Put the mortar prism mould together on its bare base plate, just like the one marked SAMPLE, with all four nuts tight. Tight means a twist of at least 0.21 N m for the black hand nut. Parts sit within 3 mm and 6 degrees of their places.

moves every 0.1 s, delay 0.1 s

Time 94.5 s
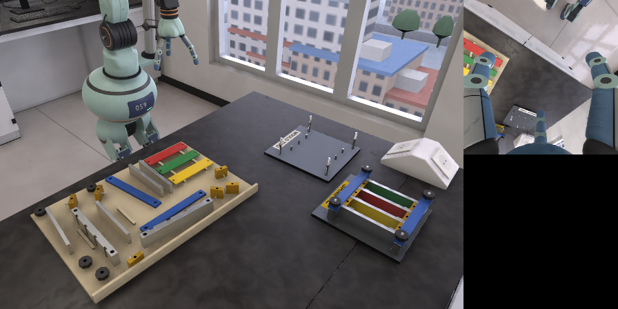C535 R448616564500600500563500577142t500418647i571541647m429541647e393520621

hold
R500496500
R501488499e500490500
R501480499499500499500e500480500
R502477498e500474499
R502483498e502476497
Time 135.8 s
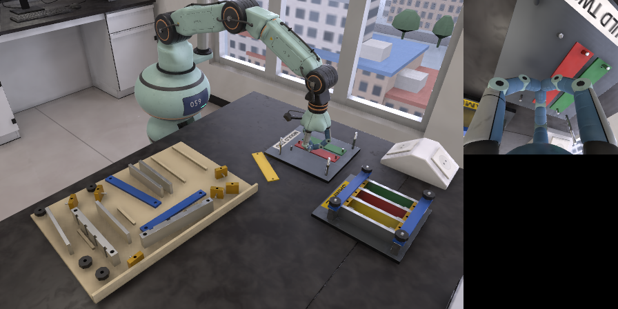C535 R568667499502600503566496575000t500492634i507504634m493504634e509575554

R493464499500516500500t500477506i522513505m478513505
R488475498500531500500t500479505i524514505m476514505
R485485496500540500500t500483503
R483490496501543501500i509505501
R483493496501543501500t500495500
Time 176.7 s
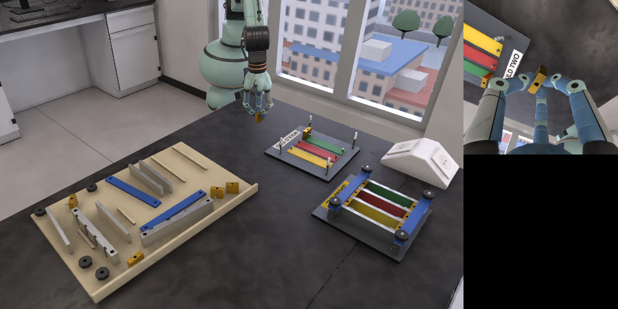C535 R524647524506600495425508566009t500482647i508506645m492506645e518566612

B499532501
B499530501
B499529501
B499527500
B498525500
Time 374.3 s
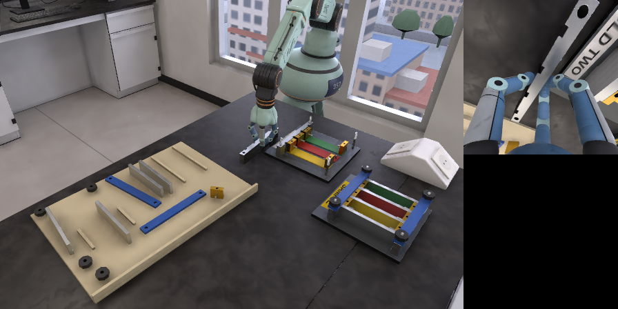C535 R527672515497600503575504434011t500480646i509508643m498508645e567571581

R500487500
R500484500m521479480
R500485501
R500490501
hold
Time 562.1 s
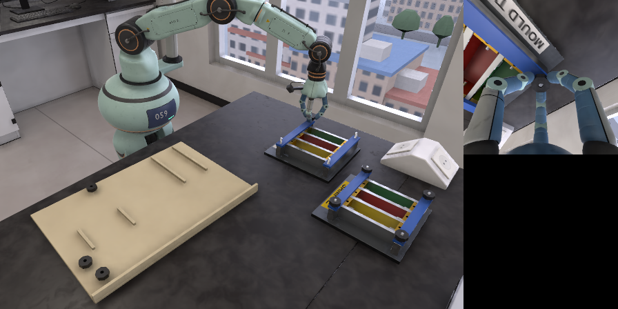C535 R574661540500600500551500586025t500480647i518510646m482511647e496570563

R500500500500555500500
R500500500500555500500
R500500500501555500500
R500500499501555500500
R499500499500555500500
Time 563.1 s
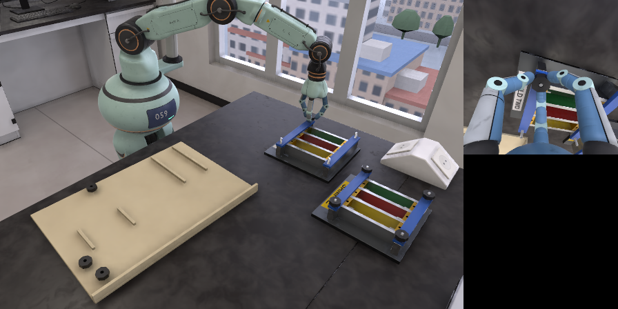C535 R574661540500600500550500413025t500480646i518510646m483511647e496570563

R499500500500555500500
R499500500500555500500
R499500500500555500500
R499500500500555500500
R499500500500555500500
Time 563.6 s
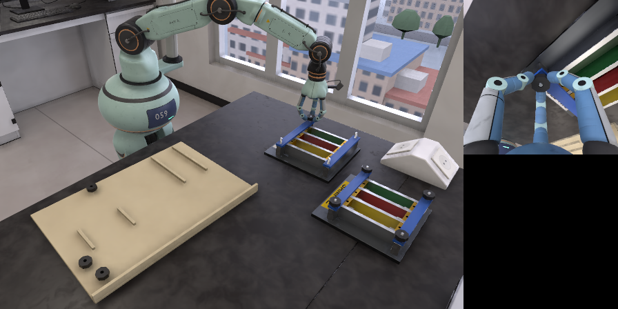C535 R574661539500600500450500413025t500480647i518510646m482510647e496570563

R499500500500555500500
R499500500500555500500
R499500500500551500500t500509497i489497496m510491495
R499500501500531500500t500503499i496499499m504497499
R499500501500511500500t500499500i501501500m499501500
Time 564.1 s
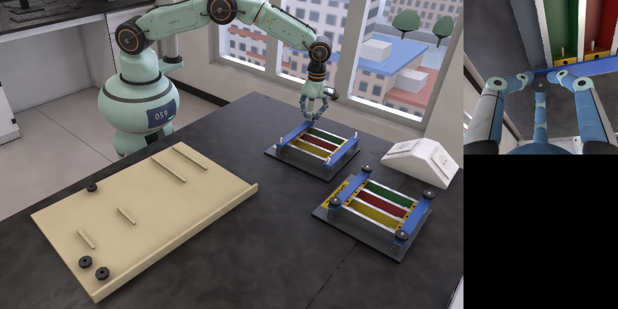C535 R574661539500600500400500498025t500479647i518510646m482510647e496570563

Rt500497500i503502500m498502500
R500500500t500496500i504503500m496503500
Rt500494499i506504500m494503499
Rt500496499i504503500
Rm497501500
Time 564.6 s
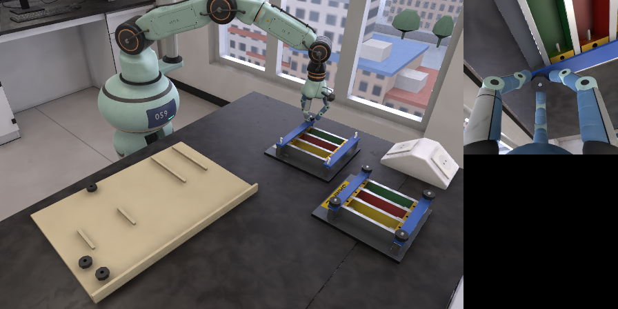C535 R574661539500600500400500507036t500474647i522512646m478513647e496570563

hold
hold
R500500500500477500500
R500500500500454500500
R500500500500447500500
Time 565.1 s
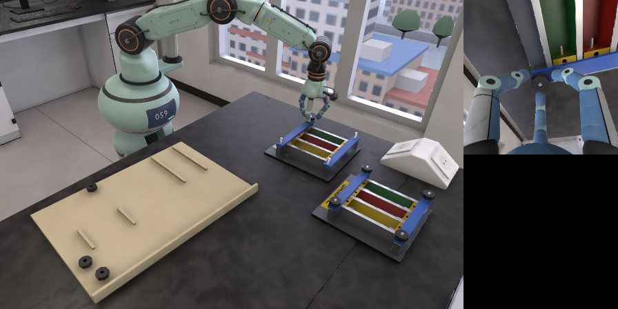C535 R574661539500600500401500483041t500472646i525514646m475514647e496570563

R500500500500446500500
R500500500500445500500
R500500500500445500500
R500500500500445500500
R500500500500445500500
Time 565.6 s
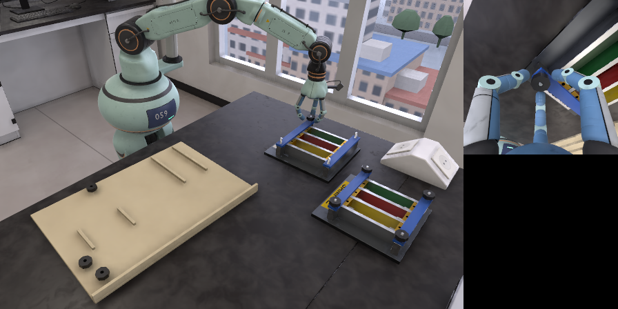C535 R574661539500600500464500407041t500472646i525514646m475514647e496570563

R500500500500446500500
R500500500500445500500
R500500500500445500500
R500500500500445500500
R500500500500445501500
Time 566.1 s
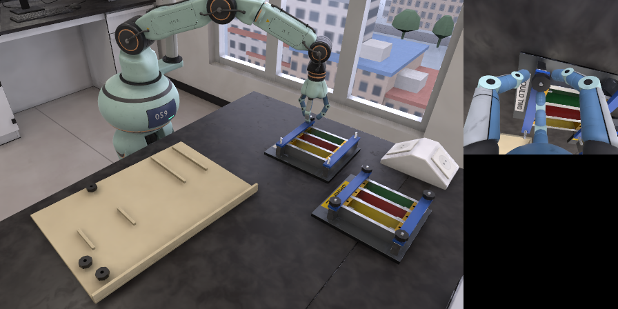C535 R574661539500600500562500422041t500472646i525514646m475514647e496569563

R500500500500445501500
R500500500500445500500
R500500500500445500500
R500500500500445500500
R500500500500445500500
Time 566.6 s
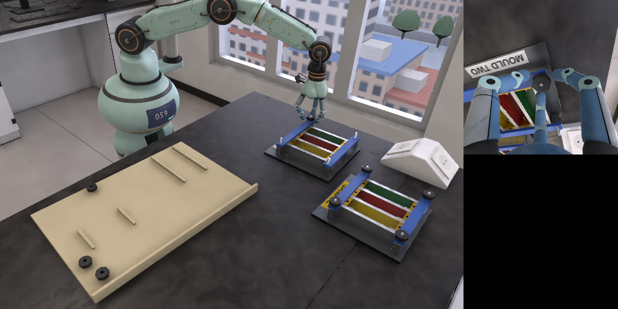C535 R574661539499600500599501515041t500472646i525514646m475514647e496570563

R500500500500445500500
R500500500500446500500
R500500500500445500500
R500500500500444500500
R500500500500445500500
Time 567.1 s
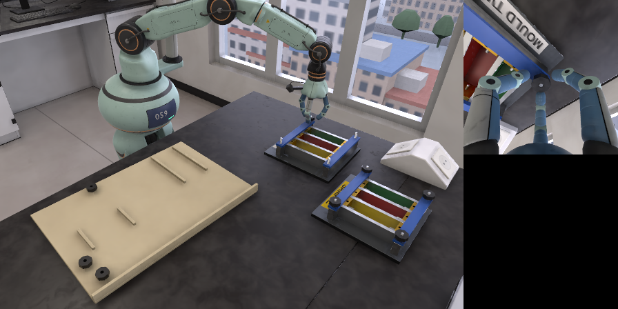C535 R574661539499600500537500593041t500472646i525514646m475514647e496570563

R500500500500446500500
R500500500500445500500
R500500501500445500500t500504500i496498500m505498500
R500500501500445500500
R500500500500450500500t500504500i496498500m505497499
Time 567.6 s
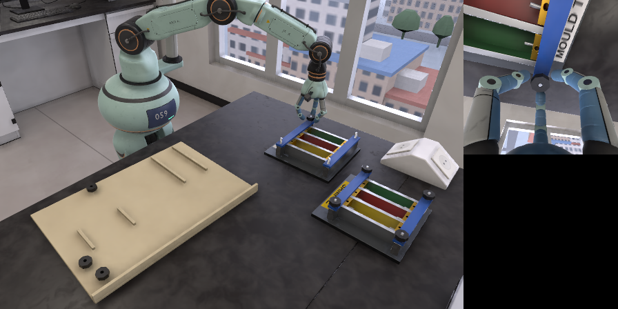C535 R574661540499600500438499578037t500474646i523513646m477513647e496570563

R500500500500469500500t500504500i496498500m505497499
R500500500500489500500t500504500i496498500m504497500
Rt500504500i496498500m500501500
Rt500499500i496497500m499501500
R500500499500504500500t500503499i497498498m505497498
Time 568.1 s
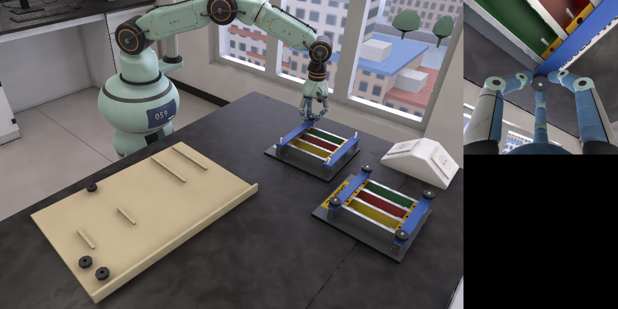C535 R574661540499600500413499550029t500478647i518511647m480511647e496570563

R500501500500523500500t500507497i492495496m511494495
R500501500500544500500t500508497m512493495
R500500500500552500500t500508497i491495496m511493495
R499500500500555500500t500509497i489495495m511492495
R499500500500555500500t500510496i487494494m512491494
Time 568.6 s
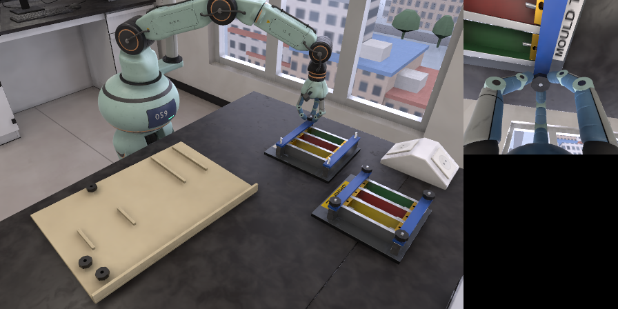C535 R574661540499600500461499592026t500478646i518510646m482511646e496570563

R499500500500555500500m513491494
R500500500500555500500m514491493
R500500500500555500500
R499500500500554500500m514492493
R499500500500555501500
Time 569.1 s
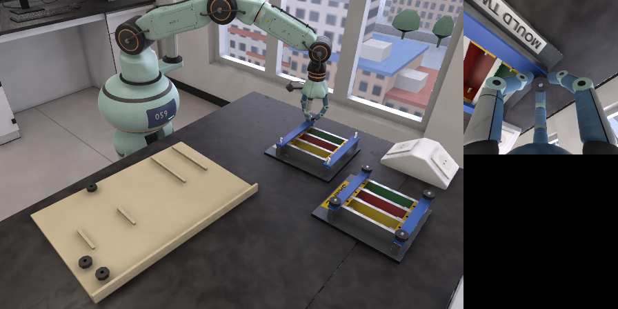C535 R574661540500600500560500580026t500479646i517510646m482510646e496570563

R499500500500556501500
R499500500500555500500
R499500500500555500500
R499500500500556500500
R499500500500555500500
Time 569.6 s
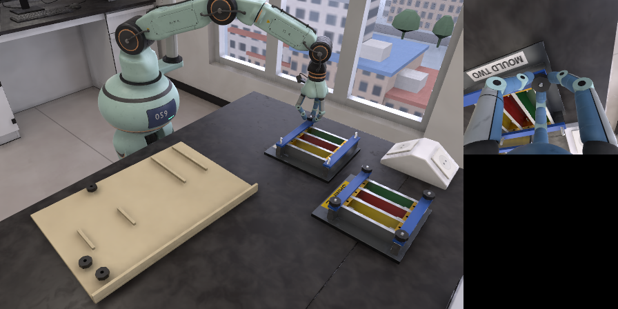C535 R574661539499600500599501488026t500479646i517510646m482511646e496570563

R499500500500554500500
R499500500500554500500
R499500500500555500500
R500500500500556500500i486493493m512490493
R500500500500554500500
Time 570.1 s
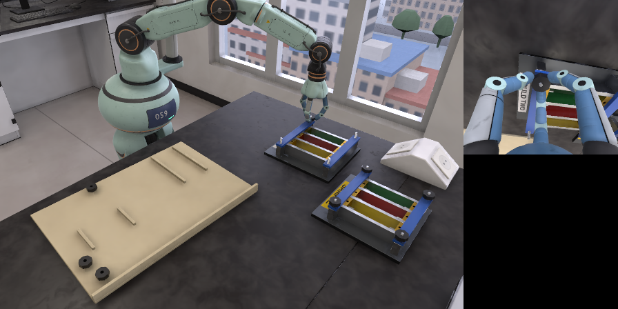C535 R574661539499600500540500408026t500479646i518510646m483511646e496570563

R500500500500555500500
R499500500500555500500
R499500500500555500500
R500500500500555500500
R500500500500555500500
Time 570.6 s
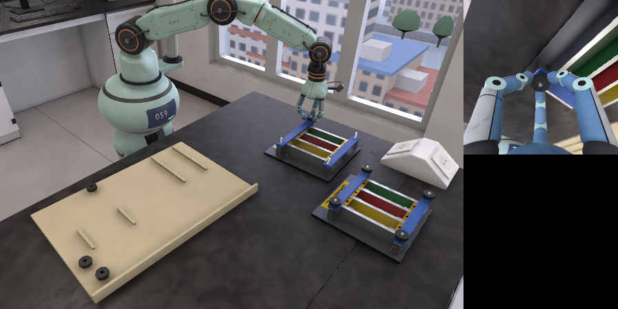C535 R574661539499600500441500419025t500479646i518510646m482510646e496570563

R500500500500555500500t500510496i487495494m512491494
R500500500500554500500
R500500500499551500500t500508497i490496496m509494496
R500500500499532500500t500503499i497498499m504498499
R500500500500511500500t500499500i501500500m500501500
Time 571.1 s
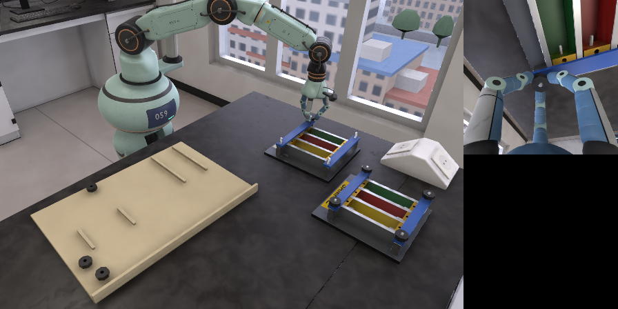C535 R574661539499600500400499503026t500478646i517510646m482510646e496570563

Rt500497500i503501500m498501500
Rt500495500i504502500m496502500
R500500500500500500500
Rt500498500i503502500m497502500
Rt500499500i502502500
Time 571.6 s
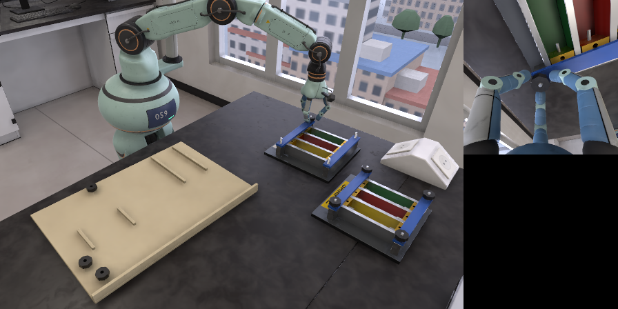C535 R574661539499600500400499508036t500473647i522512646m478512647e496570563

hold
Ri501501500m499501500
hold
Ri501500500
hold
R500500500500496500500
R500500500500477500500
R500500500500457500500
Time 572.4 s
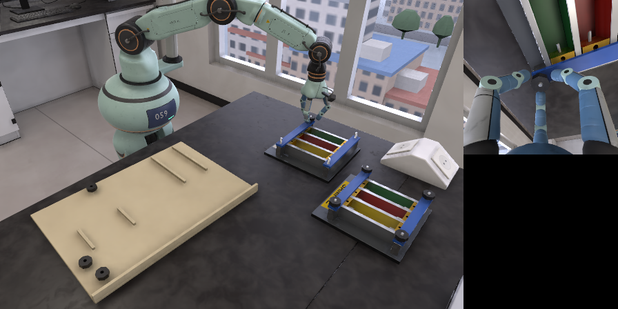C535 R574661539499600500400499500039t500473647i524514646m476514647e496570563

R500500500500447500500
R500500500500445500500
R500500500500445500500
R500500500500445500500
R500500500500446500500
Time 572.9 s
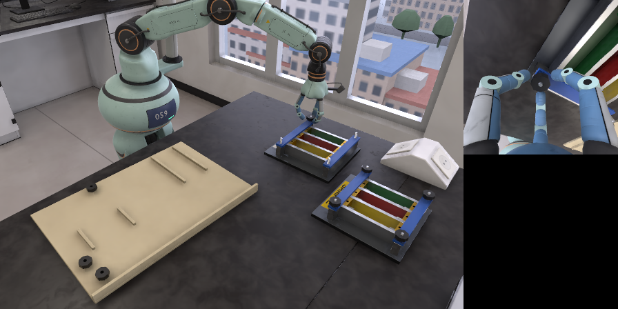C535 R574661539499600500446500416039t500473647i524514646m476514647e496570563

R500500500500445500500
R500500500500445500500
R500500500500445500500
R500500500500445500500
R500500500500445500500
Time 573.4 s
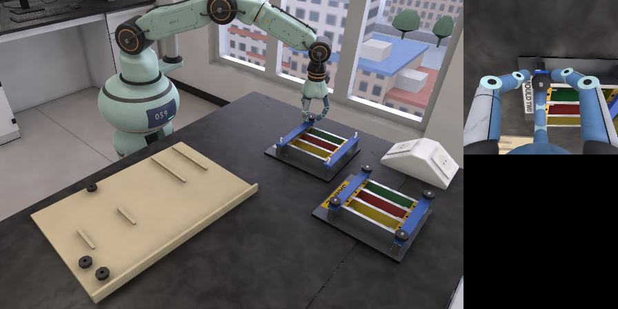C535 R574661539500600500546500411039t500473647i524514646m476514647e496570563

R500500500500446500500
R500500500500445501500
R500500500500445501500
R500501500500446500500
R500500500500445500500
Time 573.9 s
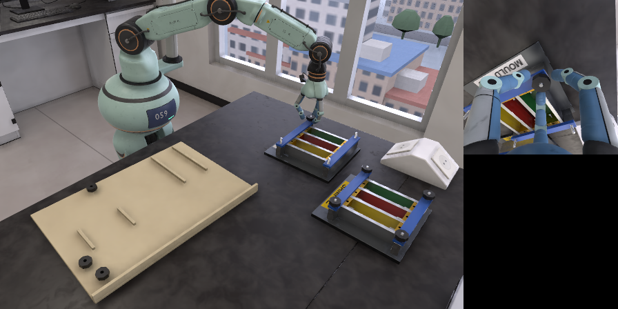C535 R574661539499600500600501494039t500473647i524514646m476514647e496570563

R500500500500445500500
R500500500500445500500
R500500500500444500500
R500500500500444500500
R500500500500445500500
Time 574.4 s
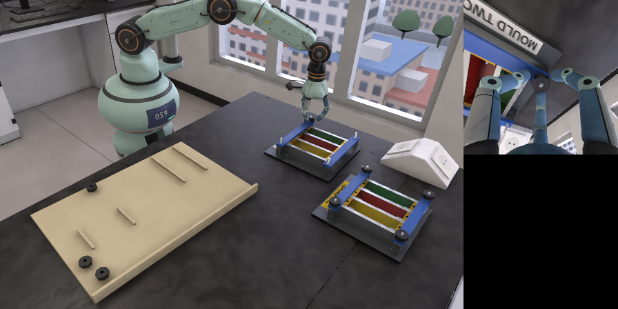C535 R574661539500600500556500583039t500473647i524514646m476514647e496570563

R500500500500445500500
R500500500500446500500
R500500500500446500500
R500500500500445500500t500505500i496498500m505497500
R500500500500445500500
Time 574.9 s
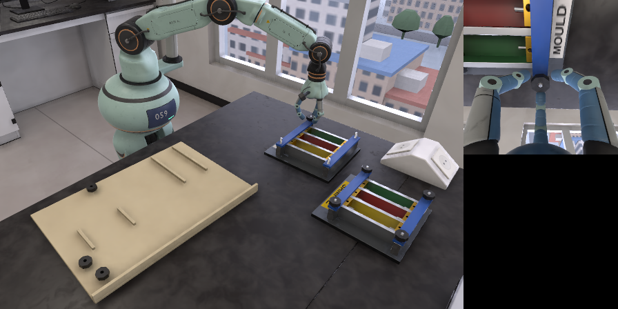C535 R574661539499600500456499590039t500473647i524514646m476514647e496570563

R500500500500449500500t500505500i496498500
R500500500500469500500t500505500i496498500m505497500
R500500500500489500500t500505500i496498500m501500500
Rt500499500i496498500
Rt500503498i497498498m506497497
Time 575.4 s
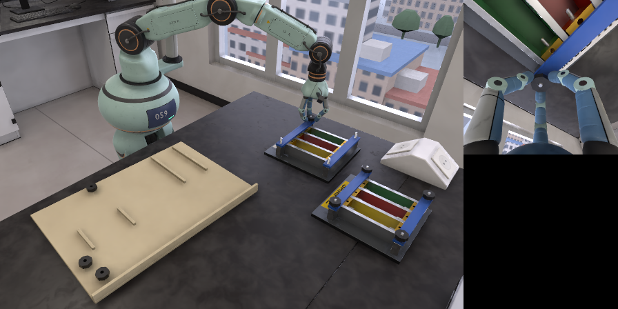C535 R574661539499600500413499549028t500479647i519511647m480511647e496570563

R500500501500504500500t500507497i493495496m511494495
R500500500500523500500t500509497i492495496m512493495
R500500500500544500500t500509497i491495496m510494496
R500500500500553500500t500509496i490495495m509492495
R499500500500555500500t500510496i488495495m511491495
